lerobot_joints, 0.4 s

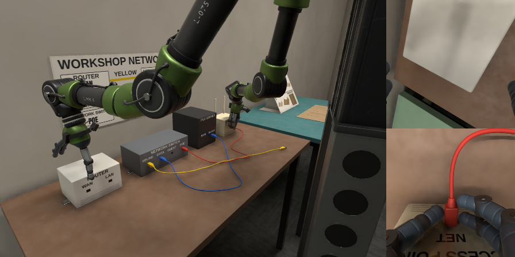R joints 51 8 76 -29 -57 -122, 355 -612 60, 7 3 -100, 13 99 4, 15, tips 0 -16 144, 12 15 146, -12 16 146. L joints 0 27 64 0 -111 0, 639 221 150, 34 0 -94, -94 0 -34, 126, tips 0 75 145, 12 -74 147, -12 -74 147. Torso joints 790. Base. Camera 5 640 514, 41 -84 -35, -90 -44 0
{"right_j1.pos": 51.0, "right_j2.pos": 7.5, "right_j3.pos": 75.6, "right_j4.pos": -28.9, "right_j5.pos": -56.6, "right_j6.pos": -121.6, "right_grip.pos": 12, "right_thumb_x.pos": 0.0, "right_thumb_y.pos": -16.3, "right_thumb_z.pos": 144.5, "right_index_x.pos": 11.5, "right_index_y.pos": 15.3, "right_index_z.pos": 146.1, "right_middle_x.pos": -11.5, "right_middle_y.pos": 15.8, "right_middle_z.pos": 146.0, "left_j1.pos": 0.2, "left_j2.pos": 26.9, "left_j3.pos": 64.4, "left_j4.pos": 0.1, "left_j5.pos": -111.3, "left_j6.pos": -0.2, "left_grip.pos": 100, "left_thumb_x.pos": 0.0, "left_thumb_y.pos": 75.2, "left_thumb_z.pos": 145.4, "left_index_x.pos": 11.5, "left_index_y.pos": -74.1, "left_index_z.pos": 146.5, "left_middle_x.pos": -11.5, "left_middle_y.pos": -74.1, "left_middle_z.pos": 146.5, "t1.pos": 790.0, "forward.pos": 0.0, "left.pos": 0.0, "turn_left.pos": 0.0}

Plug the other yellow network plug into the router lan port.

{"right_j1.pos": 51.0, "right_j2.pos": 7.5, "right_j3.pos": 75.5, "right_j4.pos": -29.0, "right_j5.pos": -56.6, "right_j6.pos": -121.6, "right_grip.pos": 21, "right_thumb_x.pos": 0.0, "right_thumb_y.pos": -22.3, "right_thumb_z.pos": 144.6, "right_index_x.pos": 11.5, "right_index_y.pos": 20.8, "right_index_z.pos": 146.4, "right_middle_x.pos": -11.5, "right_middle_y.pos": 21.1, "right_middle_z.pos": 146.4, "left_j1.pos": 0.2, "left_j2.pos": 27.1, "left_j3.pos": 64.2, "left_j4.pos": 0.0, "left_j5.pos": -111.2, "left_j6.pos": -0.2, "left_grip.pos": 100, "left_thumb_x.pos": 0.0, "left_thumb_y.pos": 75.2, "left_thumb_z.pos": 145.4, "left_index_x.pos": 11.5, "left_index_y.pos": -74.1, "left_index_z.pos": 146.5, "left_middle_x.pos": -11.5, "left_middle_y.pos": -74.1, "left_middle_z.pos": 146.5, "t1.pos": 789.9, "forward.pos": 0.1, "left.pos": 0.0, "turn_left.pos": 0.0}
